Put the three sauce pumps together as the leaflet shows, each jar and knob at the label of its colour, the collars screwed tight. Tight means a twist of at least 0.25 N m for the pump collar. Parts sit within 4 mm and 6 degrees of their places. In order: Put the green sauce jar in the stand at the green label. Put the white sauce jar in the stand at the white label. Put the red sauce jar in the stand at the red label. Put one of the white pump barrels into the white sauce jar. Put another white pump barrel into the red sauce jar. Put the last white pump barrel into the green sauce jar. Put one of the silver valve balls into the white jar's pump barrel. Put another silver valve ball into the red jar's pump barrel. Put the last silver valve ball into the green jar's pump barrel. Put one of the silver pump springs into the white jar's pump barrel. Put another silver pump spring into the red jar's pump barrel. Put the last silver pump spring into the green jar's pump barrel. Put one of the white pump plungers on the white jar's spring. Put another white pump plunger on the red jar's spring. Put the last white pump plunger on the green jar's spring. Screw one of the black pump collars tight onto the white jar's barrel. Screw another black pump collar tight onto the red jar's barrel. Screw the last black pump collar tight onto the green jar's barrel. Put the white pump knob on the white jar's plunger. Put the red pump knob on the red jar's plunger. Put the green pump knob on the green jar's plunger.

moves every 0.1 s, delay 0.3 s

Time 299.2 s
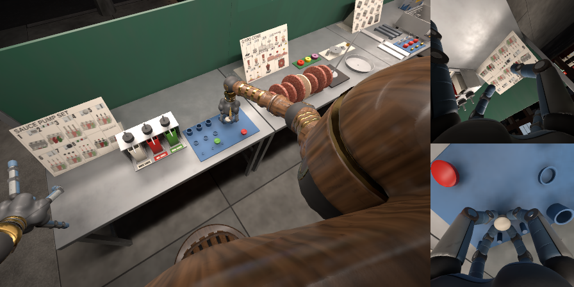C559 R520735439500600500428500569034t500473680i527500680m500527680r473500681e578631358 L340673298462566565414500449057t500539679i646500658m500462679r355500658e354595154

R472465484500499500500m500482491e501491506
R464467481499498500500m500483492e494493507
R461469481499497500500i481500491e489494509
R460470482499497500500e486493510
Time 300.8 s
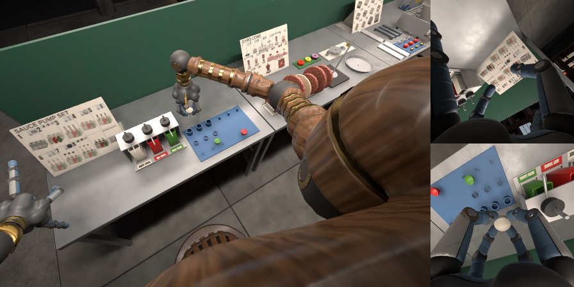C559 R464684412500600500421500561031t500475678i526500679m500526679r475500679e560618371 L340674298462566565414500449057t500539679i646500658m500462679r355500658e354595154

R456485480500498500500e458490503
R455488478500498501500e457492500
R454491477500498501500e457491498
R454494477500498501500i481501491m500483491r519501491e456492496
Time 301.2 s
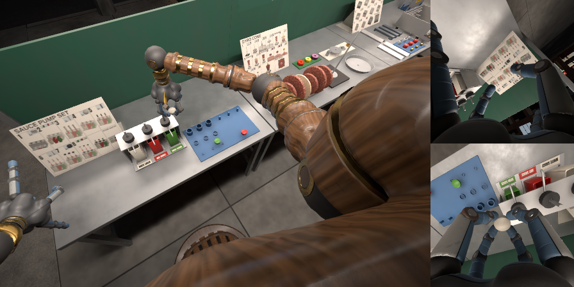C559 R444675403501600500419500558031t500475678i526500679m500526679r475500679e544613374 L340673298462566565414500449057t500539679i646500658m500462679r355500658e354595154

R454497477500498501500e455492493
R455499477500498501500
R455499479501498501500
R454499479501497501500
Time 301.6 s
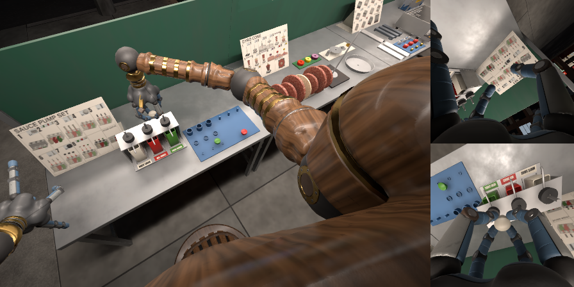C559 R425671395501600500417501556031t500475678i526500679m500526679r475500679e525609373 L340673298462566565414500449057t500539679i646500658m500462679r355500658e354595154

R455500480501497501500e453489483
R467507484e464493485
R481513490e478499488
R494512496500500501500
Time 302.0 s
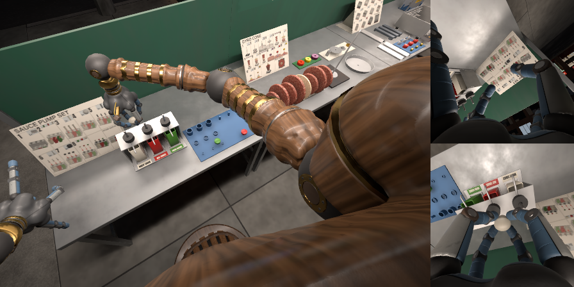C559 R402671384501600500415501553031t500475678i526500679m500526679r475500680e505605368 L340673298462566565414500449057t500539679i646500658m500462679r355500658e355595154

R500506498
hold
R502500499
hold
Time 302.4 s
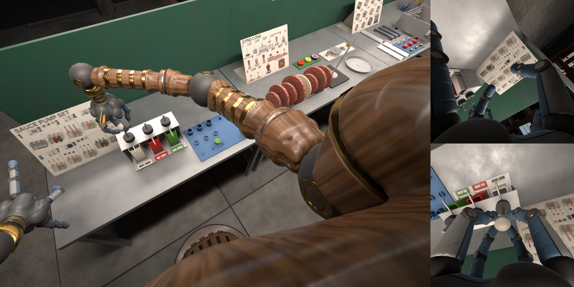C559 R391676379501600500415501552031t500475678i526500679m500526679r475500680e495604363 L341674298462566565414500449057t500539679i646500658m500462679r355500658e355596154

hold
Rt500510495i481502491
hold
hold
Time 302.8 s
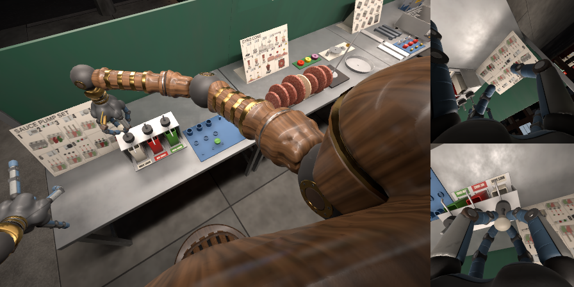C559 R391677379500600500415500552031t500475678i526500679m500526679r475500680e494605362 L341674298462566565414500449057t500539679i646500658m500462679r355500658e355596154

hold
hold
R503498499
hold
R502499500
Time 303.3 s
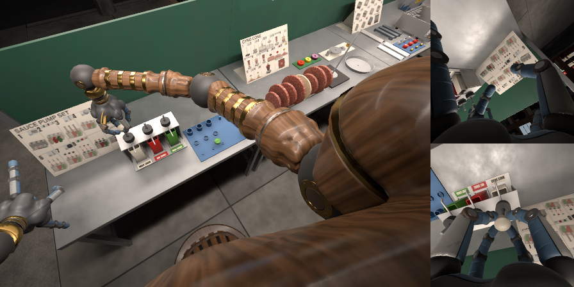C559 R391677379500600500415500552031t500475678i526500679m500526679r475500680e494605362 L341674298462566565414500449057t500539679i646500658m500462679r355500658e355596154

hold
hold
R500500500t500515492i474502485m499475486r527501485
R499502500500501500500t500518490i469502482m499471483r531501481
R500504500500508500500
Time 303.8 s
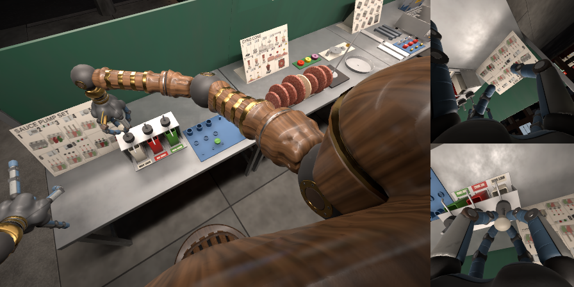C559 R391676379500600500415500552031t500475678i526500679m500526679r475500680e495605363 L341674298462566565414500449057t500539679i646500658m500462679r355500658e355596154

R501506499500515501500m500470482
R502508499501517501500
R502508499501517500500
R502508499500518500500
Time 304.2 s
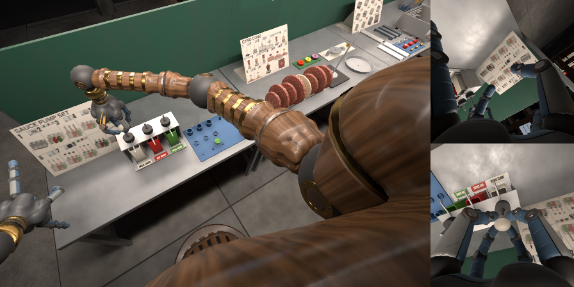C559 R390678379501600500418501557031t500475678i525500679m500526679r475500679e494605362 L341674298462566565414500449057t500539679i646500658m500462679r355500658e355596154

R502508500500517500500
R502505500500510500500
hold
R502505500
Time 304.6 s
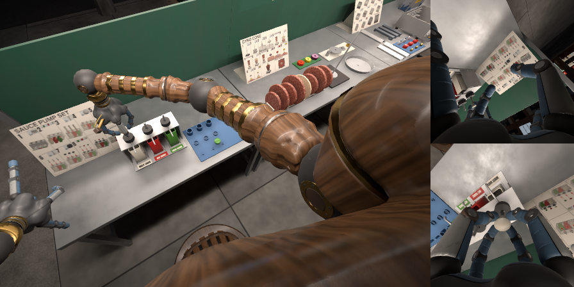C559 R390682379500600500436500577031t500475678i525500679m500526679r475500679e494609360 L341674298462566565414500449057t500539679i646500658m500462679r355500658e355596154

hold
hold
hold
R502501499e498496501
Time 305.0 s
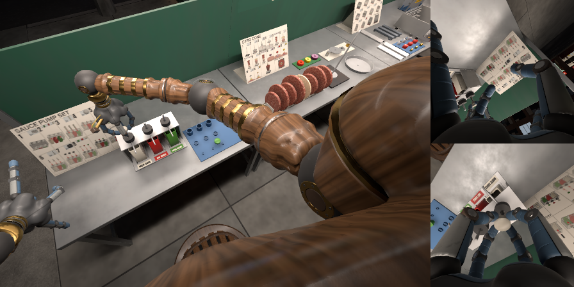C559 R390682379500600500443500582030t500475678i526500679m500525678r475500679e493609360 L340674299462566565414500449057t500539679i646500658m500462679r355500658e354596155

R502497499t500513493i476502487m499477488r524501487
Rt500505498i492501496m500492496r508500496
Rt500499500i501500500m500501500r499500500
Rt500499500
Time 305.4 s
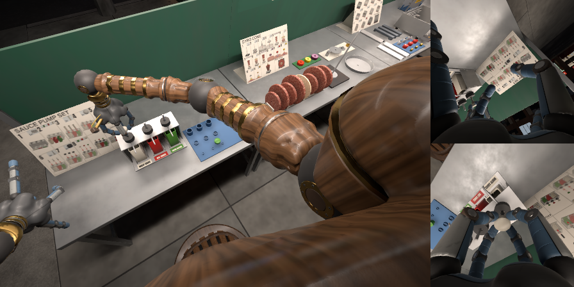C559 R390681379500600500443500582031t500475678i526500679m500526678r475500679e493608360 L340673299462566565414500449057t500539679i646500658m500462679r355500658e354595154

Rt500498500i501500500m500501500r499500500
Rt500498499i502500499m500501499r499500499
Rt500494499i506500499m500505499r494500499
Rt500493500i508500499m500507499r491500499
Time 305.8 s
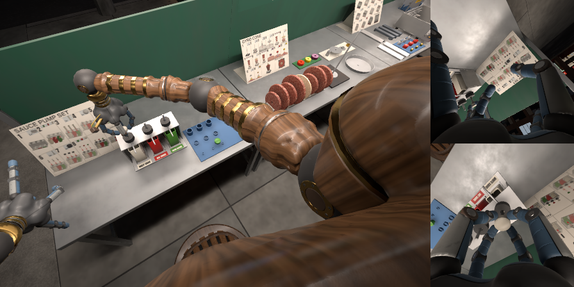C559 R390681379500600500443500582035t500473679i528500680m500528679r473500680e494608360 L341673298462566565414500449057t500539679i646500658m500462679r355500658e355595154

Rt500495501i506500500m500506500r493500500
Ri503500500
hold
hold
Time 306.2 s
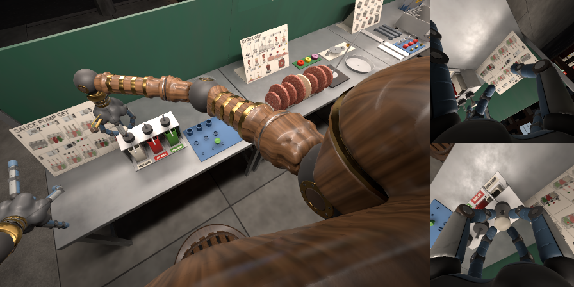C559 R390681379500600500443500582046t500466678i534500679m500533678r467500679e494608360 L341673298462566565414500449057t500539679i646500658m500462679r355500658e355595154

R505488501
R511478502t500498500i502500500m500502500r498500500
R521482503500498500500
R531492505500496500500i501500500
R540497508500495500500
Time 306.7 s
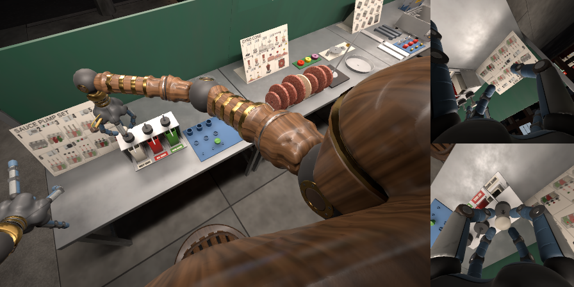C559 R391680379500600500443500582049t500466679i535500679m500535678r465500679e494608361 L341673298462566565414500449057t500539679i646500658m500462679r355500658e355595154

R547499510499494500500e540508513
R551499511499493499500e543506513
R552499511499493499500e544508510
R553501510499494499500e544510506
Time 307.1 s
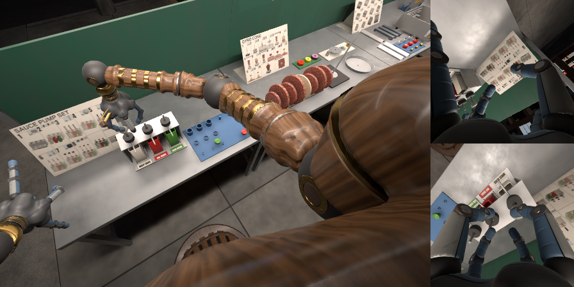C559 R403674382500600501439499579053t500464679i537500679m500537678r463500679e507610367 L341673298462566565414500449057t500539679i646500658m500462679r355500658e355595154

R554502510499494499500e545508504
R554503510499494499500e546507502
R555505511499495499500e546507500
R554508512500495499500e545507497
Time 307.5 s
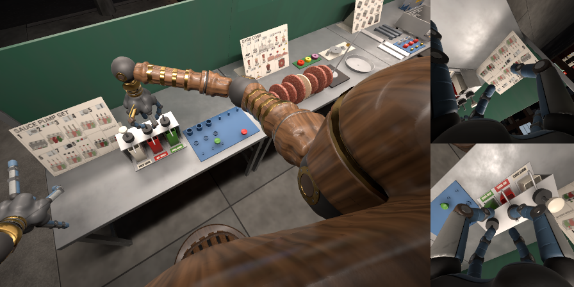C559 R425674387499600501431499572053t500464679i537500679m500537678r463500679e529615371 L340673298462566565414500449057t500539679i646500658m500462679r355500658e354595154

R553509512500494499500e543506495
R552511511499494499500e541505493
R550512511499494499500e540504492
R549514511499493499500e539504490
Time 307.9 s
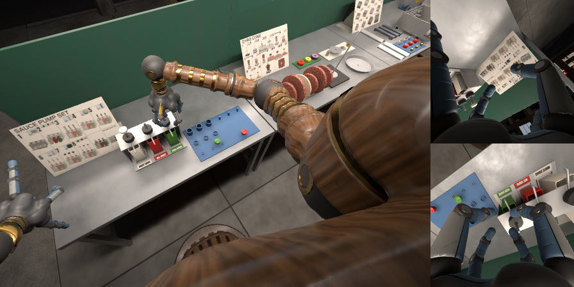C559 R446676391499600500426499567053t500464679i537500679m500537678r463500679e551619371 L340673298462566565414500449057t500539679i646500658m500462679r355500658e354595154

R550516510500493499500e538504488
R549519509500493499500e537503487
R548521509500492500500e535503486
R547523510500493500500e532503485
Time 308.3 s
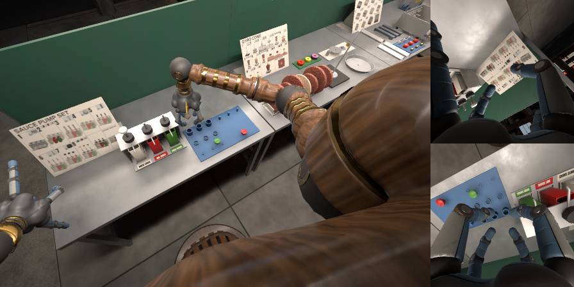C559 R471682397500600500419500558053t500464679i537500679m500537678r463500679e571621367 L340673298462566565414500449057t500539679i646500658m500462679r355500658e354595154

R545524510500494500500
R545524510500493499500
R546524509500493499500
R547524510500494500500
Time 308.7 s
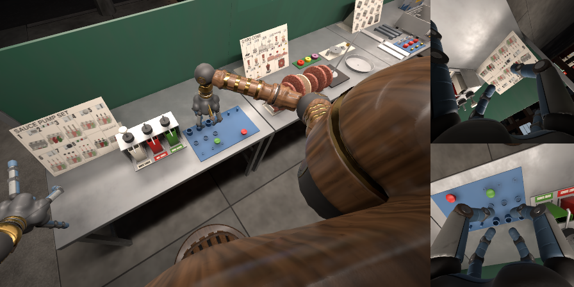C559 R492692402500600500412499548053t500464679i537500679m500537678r463500679e588623360 L340673298462566565414500449057t500539679i646500658m500462679r355500658e354595154

R546524511500494500500e524497486
R546524511500494500500
R546524510500494500500
R544523509500494500500
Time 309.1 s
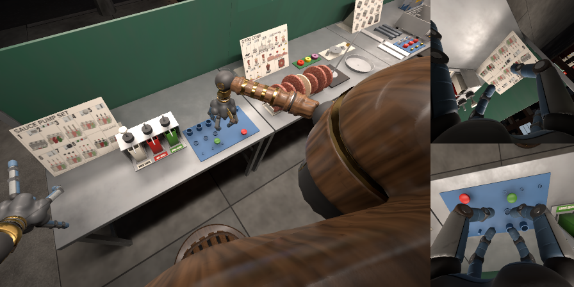C559 R512703407500600500408500539053t500464679i537500679m500537678r463500679e601625351 L340673298462566565414500449057t500539679i646500658m500462679r355500658e354595154

R541522508500495499500
R532517506501496499500
R522514504501496500500
R515516502e501501498
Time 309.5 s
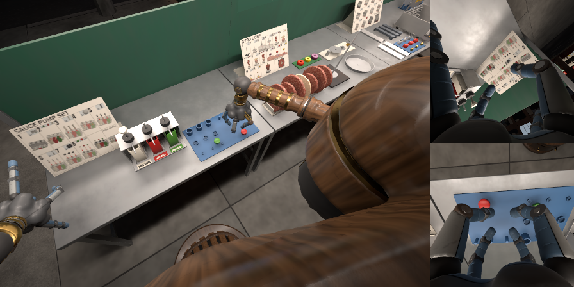C559 R532714411499600499404500529053t500464679i537500679m500537678r463500679e610624345 L340673298462566565414500449057t500539679i646500658m500462679r355500658e353595154

R510519501
R505514500
R502505499
R501500499
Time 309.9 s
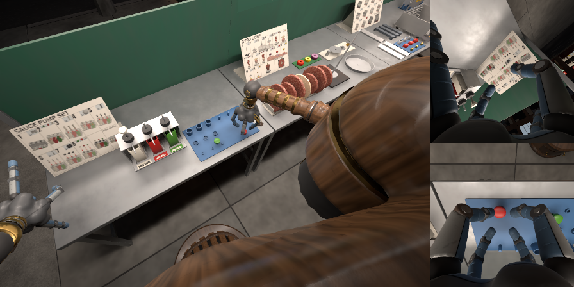C559 R543722414500600500403500524053t500464679i537500679m500537678r463500679e613625341 L340673298462566565414500449057t500539679i646500658m500462679r355500658e353595154

hold
hold
hold
hold
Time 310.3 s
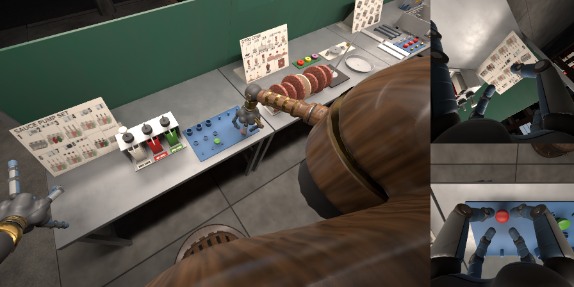C559 R544726414500600500403500524053t500464679i537500679m500537678r463500679e612626341 L340673298462566565414500449057t500539679i646500658m500462679r355500658e353595154

R499500499
hold
R499499499
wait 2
R502507500
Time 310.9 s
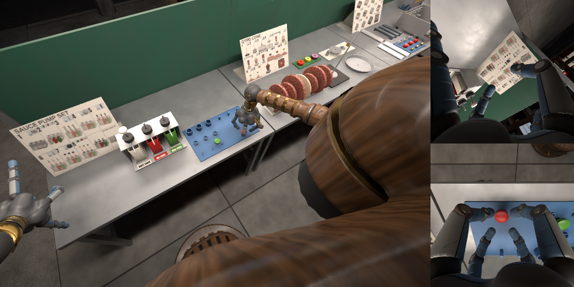C559 R544727414500600500403500524053t500464679i537500679m500537678r463500679e612626341 L340673298462566565414500449057t500539679i646500658m500462679r355500658e353595154

R503516501t500503500i498500500m500498500r503500500
R501519500t500505500i495500500m500496500r505500500
R501518500
R500511499t500505500i495500500m500496500r505500500
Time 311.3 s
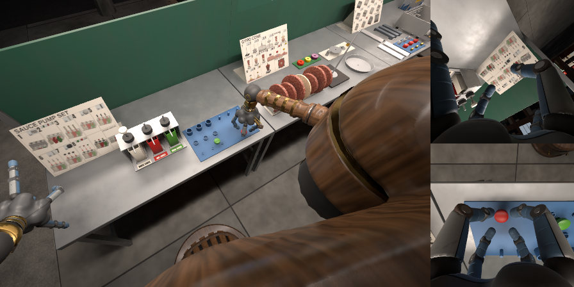C559 R544728414500600500403500524053t500464679i537500679m500537678r463500679e612627341 L340673298462566565414500449057t500539679i646500658m500462679r355500658e353595154

Rt500505500i495500500m500496500r505500500
R501499499t500505500i495500500m500496500r505500500
Rt500505500i495500500m500496500r505500500
Rt500505500i495500500m500496500r505500500
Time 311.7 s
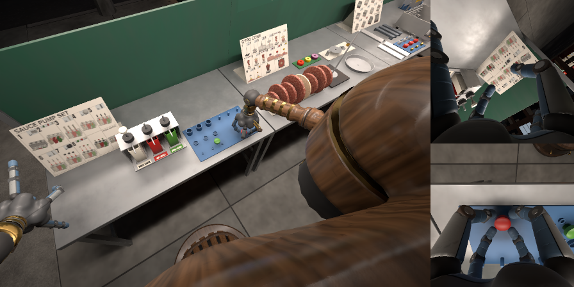C559 R544735415500600500403500524045t500468679i533500679m500533678r467500679e609630340 L340673298462566565414500449057t500539679i646500658m500462679r355500658e353595154

Rt500501500i498500500m500496500r501500500
R500497499t500503498i494500497m500495498r506500497
R499486499t500508496i488500494m500489495r512500494
R494473498t500512494i483500491m500484492r517500491e506489506
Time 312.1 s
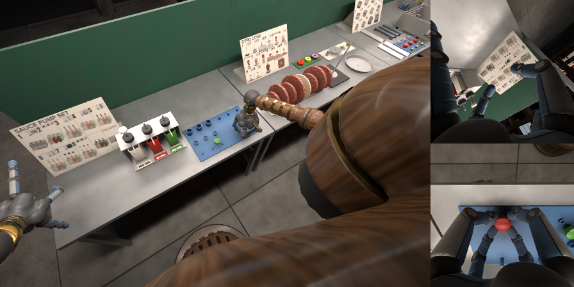C559 R544735415500600500403500524035t500474679i527500679m500529679r473500680e609630340 L340673298462566565414500449057t500539679i646500658m500462679r355500658e353595154

R480468495t500511494i484500492e500488511
R466468493t500510495
R457470493
R454473492i485499492
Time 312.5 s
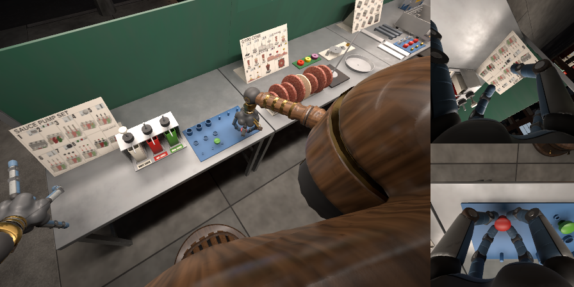C559 R543729414500600500403500524032t500475679i526500679m500528679r474500679e611627341 L340673298462566565414500449057t500539679i646500658m500462679r355500658e353595154

R453474492
R454475492e476495522
R455474491e475494522
R457474491e474495520
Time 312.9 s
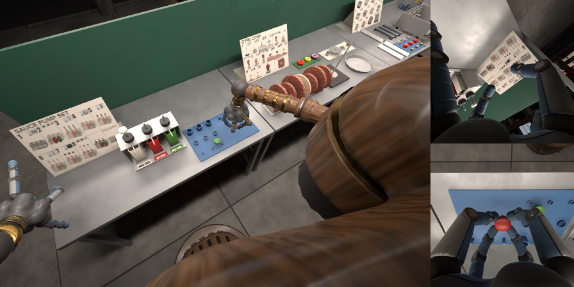C559 R525716411500600500403500524032t500476678i526501678m500528678r474500678e605625347 L340674298462566565414500449057t500539679i646500658m500462679r355500658e353595154

R456474490e471495520
R454475490e468495520
R454474491e466493520
R454473492e464491520
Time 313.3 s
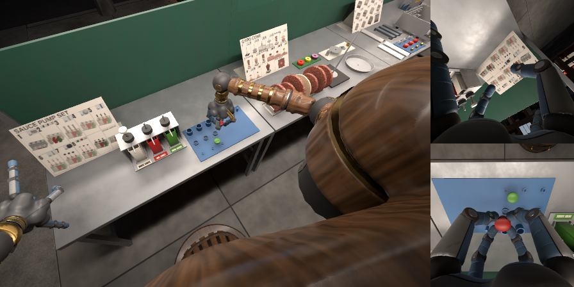C559 R505704407500600500403500524032t500476678i526500678m500528678r474500679e595623356 L340673298462566565414500449057t500539679i646500658m500462679r355500658e354595154

R454473492e463491519
R456474492e462491517
R456475492e460490515
R454476492e458488514
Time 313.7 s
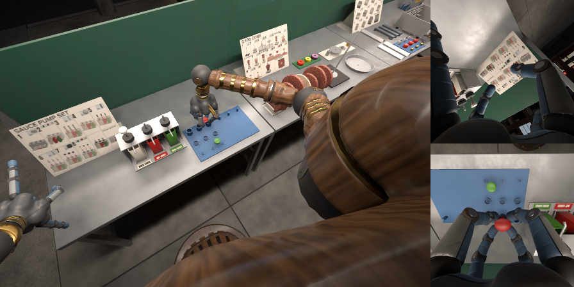C559 R484693404500600500403500524032t500476678i526500678m500528678r474500679e581619365 L340673298462566565414500449057t500539679i646500658m500462679r355500658e354595154

R452477493i486499493m501485492r516502492e456487513
R452478493e454486512
R451479492
R451481492
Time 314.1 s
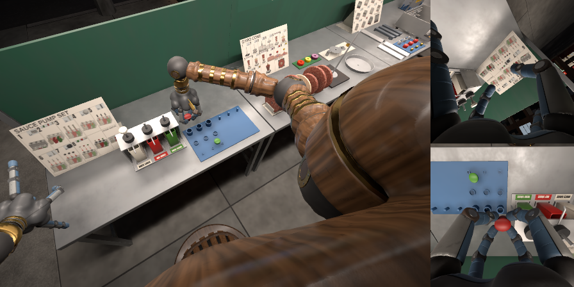C559 R466683400500600500403500524032t500476678i526500678m500528678r474500679e563615372 L340674298462566565414500449057t500539679i646500658m500462679r355500658e354595154

R450487490
R450491490e450488499
R450496490e450488496
R452501490e451492492
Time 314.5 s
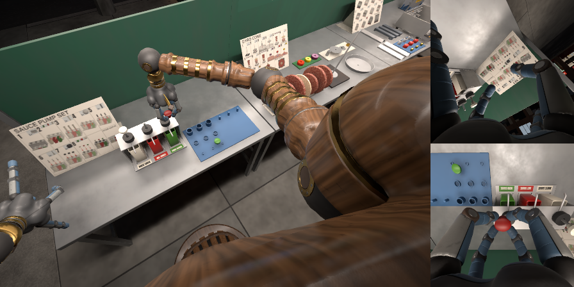C559 R440673397501600500403501524032t500476678i526500678m500528678r474500678e542609376 L340673298462566565414500449057t500539679i646500658m500462679r355500658e354595154

R464508493e463497491
R480513496
R493512499
R501507500
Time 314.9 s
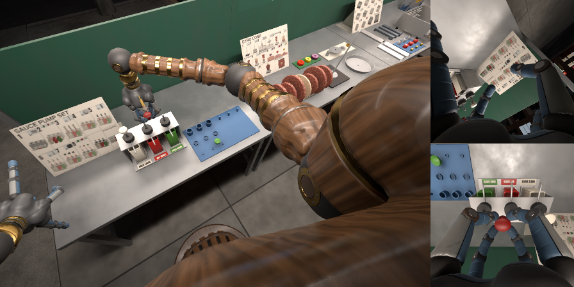C559 R417671392501600499403501524032t500476678i526500678m500528678r474500678e520604374 L340674298462566565414500449057t500539679i646500658m500462679r355500658e355595154

Rm499485492r515500492
hold
hold
hold
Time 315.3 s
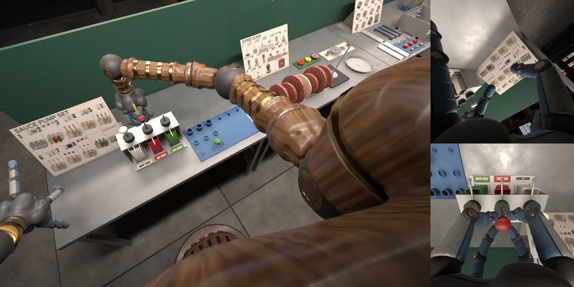C559 R412676391501600500403501524032t500476678i526500678m500528678r474500678e514605372 L341673298462566565414500449057t500539679i646500658m500462679r355500658e355595154

hold
hold
R503499500
hold
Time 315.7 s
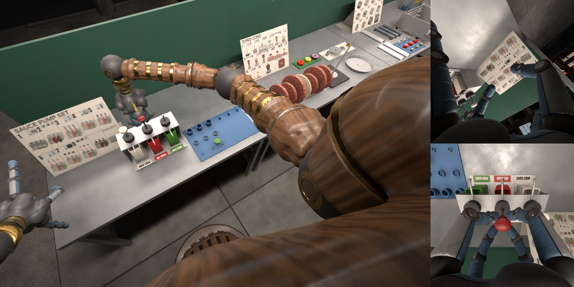C559 R411676391500600500403500524032t500476678i526500678m500527678r474500678e514605372 L340673298462566565414500449057t500539679i646500658m500462679r355500658e355595154

hold
hold
R503501499t500515492i478499488m499478488r523501488
R504503499500501500500t500518490i474499485m499474485r527501485
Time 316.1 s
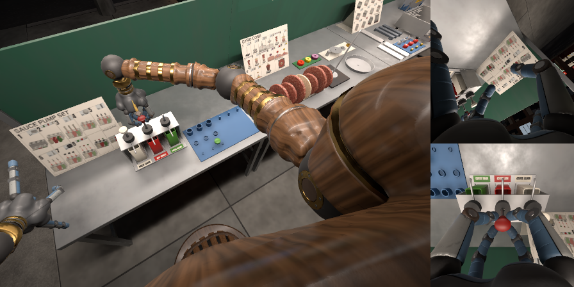C559 R412676391500600500403500524032t500476678i526500678m500527678r474500678e515605372 L340673298462566565414500449057t500539679i646500658m500462679r355500658e355595154

R503505500500508500500m499473485
R502507500500515500500
R502508499500517500500t500518490r527501484
R502508499500517500500
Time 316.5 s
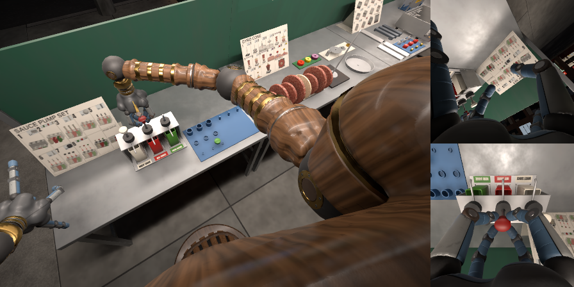C559 R412677392500600500404500527031t500476678i525500678m500527677r474500678e515606372 L340673298462566565414500449057t500539679i646500658m500462679r355500658e355595154

R502508500500518501500e497505497
R502508500501517501500
R502505500501510500500
hold
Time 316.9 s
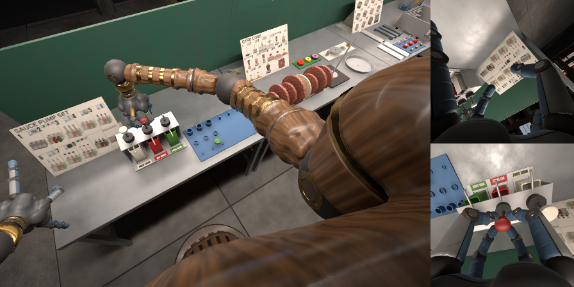C559 R412681391500600500414500551031t500476678i525500678m500527677r474499678e515609370 L340673298462566565414500449057t500539679i646500658m500462679r355500658e355595154

hold
hold
hold
hold
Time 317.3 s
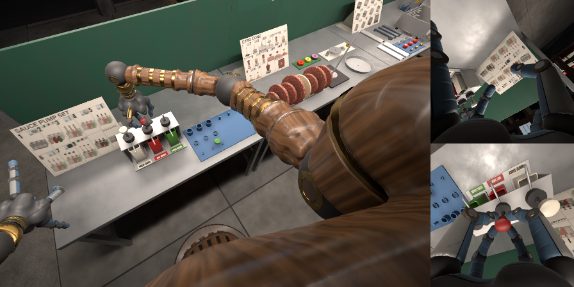C559 R412682392500600500421500562031t500476678i525500678m500527677r475500678e515611370 L340674299462566565414500449057t500539679i646500658m500462679r355500658e354596154

R503502500
R503499500t500514493i480500490m499480490r521501490
R502499500500500500500t500505498i493500497m500493497r507500497
Rt500499500i501500500m500501500r499500500
Rt500499500i501500500
Rt500498499i501500499m500501499r499500499
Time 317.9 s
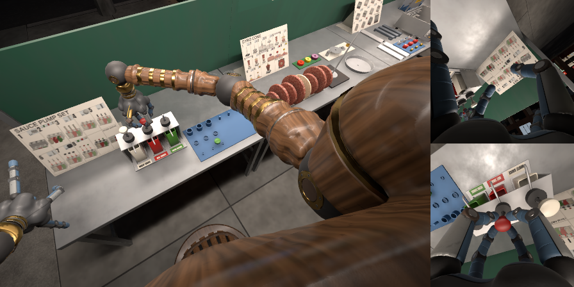C559 R412682392500600500421500562031t500476678i525500678m500527677r474500678e515610370 L340674299462566565414500449057t500539679i646500658m500462679r355500658e354596154

Rt500498499i502500499m500501499r498500499
Rt500493500i505500500m500505500r494500500
Rt500493501i508500501m500508501r493500501
Rt500494501i506500501m500506501r495500501
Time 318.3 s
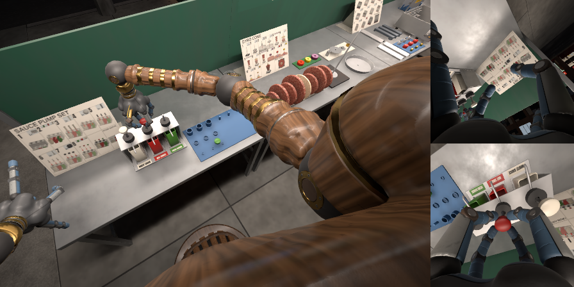C559 R412682392500600500421500562036t500474678i528500678m500530678r472500678e515610370 L340673298462566565414500449057t500539679i646500658m500462679r355500658e355595154

Ri503500501m500502501
Rm500499500
Rm500498500
Rm500499500
